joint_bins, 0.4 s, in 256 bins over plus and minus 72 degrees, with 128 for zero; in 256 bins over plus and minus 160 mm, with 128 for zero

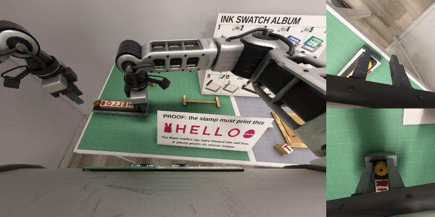R joints 80 2 -91 95 -100 90 -3, 347 77 48, 0 0 -100, -99 -12 0, 25. L joints 100 76 -107 119 -91 83 -21, 363 327 80, 0 0 -100, 90 44 0, 36. Torso joints 421. Base. Head 0 59. Camera 108 0 418, 52 0 -86, 0 -100 0

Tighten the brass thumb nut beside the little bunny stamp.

126 128 130 128 126 131 181 49 128 128 128 128 128 128 128 84 128 128 128 128 128 128
